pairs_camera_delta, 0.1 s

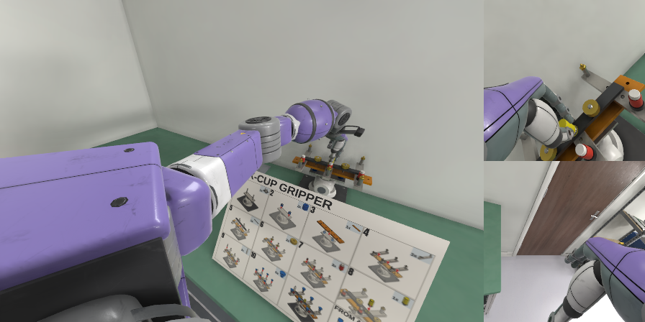R 461 217 -274, 0 85 52, 96 -15 25, 96, tips 15 -12 123, 21 106 124, 4 106 125, -13 107 122. L 370 -11 655, -2 85 53, -73 35 -59, 7, tips 15 -36 124, 23 -56 125, 7 -60 125, -10 -43 56. Base. Head 63 32. Camera 517, 0 -85 -52

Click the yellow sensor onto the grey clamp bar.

R: position x=-1 y=+0 z=-1 thumb thumb_x=+0 thumb_y=+0 thumb_z=+0 | L: position x=-1 y=-2 z=-2 rotation rx=+0.0 ry=-0.1 rz=-0.1 grip=-7 thumb thumb_x=+1 thumb_y=-7 thumb_z=-2 index index_x=+0 index_y=+4 index_z=-1 middle middle_x=+0 middle_y=+5 middle_z=-1 ring ring_x=+0 ring_y=+1 ring_z=+1 | base forward=+0 left=+0 turn_left=+0.0 | head pan=-0.1 tilt=+0.0
